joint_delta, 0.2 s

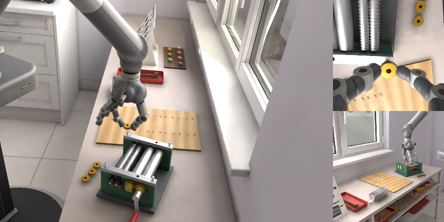R joints 4 35 40 116 -46 49 -145, 477 234 174, -1 0 -100, -99 -16 1, 22, tips 0 -24 176, 30 94 176, 0 22 178, -30 95 176. Torso joints 779. Base. Camera 961 -597 858, -32 78 -54, 89 44 10

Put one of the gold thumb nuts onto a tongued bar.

R495507493499493489509485t500509497i500500500m500487495r500500500 B500500500
